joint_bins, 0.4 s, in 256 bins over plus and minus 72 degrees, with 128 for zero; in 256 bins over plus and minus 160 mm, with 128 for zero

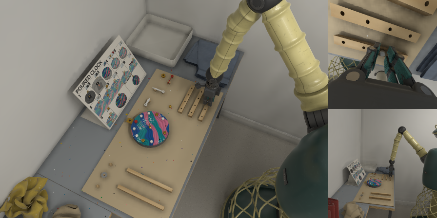R joints 143 24 -23 129 -25 -8 11, 478 -475 47, 0 0 -100, -33 -94 0, 22. Torso joints 669. Base. Camera 616 369 1336, 7 -51 -86, -99 -11 -1

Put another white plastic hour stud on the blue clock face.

128 128 128 128 128 128 128 1 128 128 128 128
